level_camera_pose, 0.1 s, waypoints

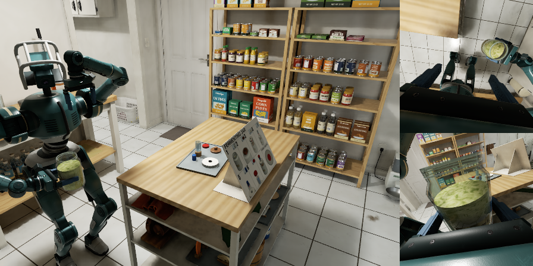R -595 694 1066, 69 12 71, 71 2 -70, 104. L -544 410 1213, 0 100 0, -60 0 -80, 110. Base. Camera 840, 0 42 91, 100 1 0
R351674517569512571571502430104 L364602553500600500440500420110 B500500500

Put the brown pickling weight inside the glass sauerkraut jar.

R351673517570513571571502430094 B498505497
